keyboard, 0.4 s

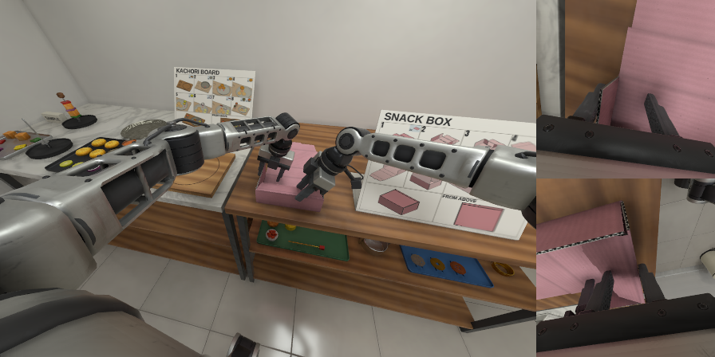R 98 395 371, -45 89 10, -20 1 -98, 38. L 5 436 493, -22 97 11, 95 24 -21, 60. Base. Head 20 43. Camera 1299, 0 68 74, 100 0 0

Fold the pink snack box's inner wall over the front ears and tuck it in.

R> a17 f22 w1 i2 j10 x6
